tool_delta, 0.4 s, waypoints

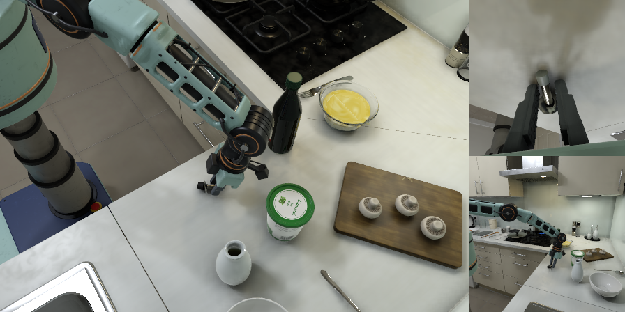R -30 796 432, -34 94 -4, 12 0 -99, 19. Camera 794, 2 83 55, 100 -3 0

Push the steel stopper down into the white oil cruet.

R501500501500500500481
